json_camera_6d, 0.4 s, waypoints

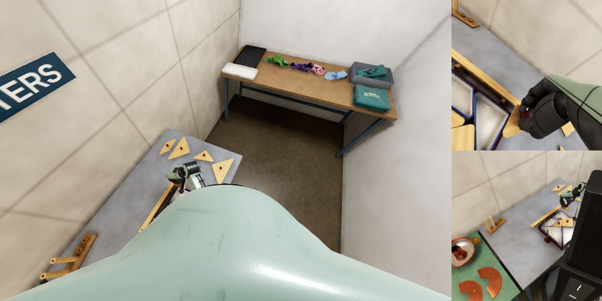R -282 187 911, 1 53 85, -93 -31 20, 7, tips 20 41 148, 31 67 149, 8 68 149, -13 51 67. Base. Camera 1808, 0 -54 -84
{"arm": {"position": [-0.282, 0.187, 0.911], "rotation": [-0.370, 0.790, -0.489, -0.929, -0.310, 0.201], "gripper": 0.007, "thumb": [0.020, 0.041, 0.148], "index": [0.031, 0.067, 0.149], "middle": [0.008, 0.068, 0.149], "ring": [-0.013, 0.051, 0.067]}, "base": [0.000, 0.000, 0.000]}

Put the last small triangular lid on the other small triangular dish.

{"arm": {"position": [-0.302, 0.271, 0.858], "rotation": [0.105, 0.840, -0.532, -0.994, 0.093, -0.050], "gripper": 0.000, "thumb": [0.021, 0.057, 0.143], "index": [0.029, 0.059, 0.147], "middle": [0.008, 0.060, 0.146], "ring": [-0.013, 0.051, 0.067]}, "base": [0.000, 0.000, 0.000]}
